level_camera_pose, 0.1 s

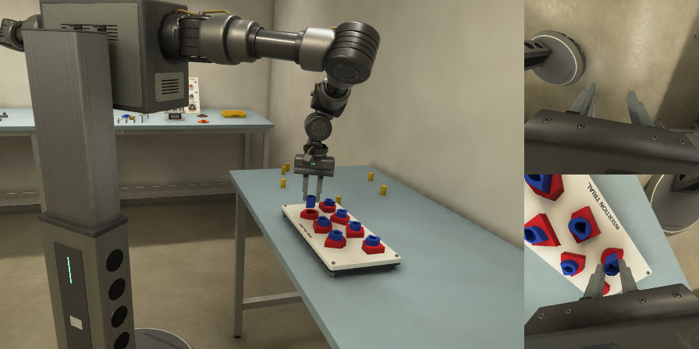R 162 405 1054, 0 100 0, -99 0 15, 25. L -699 352 1587, 0 100 0, -12 0 99, 56. Base. Camera 1357, 1 31 95, 100 -4 0
R541601513500600500401500515025 L325588647500600500488500599056 B500500500

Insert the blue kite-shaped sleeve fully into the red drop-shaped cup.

R541603512500600500401500513022
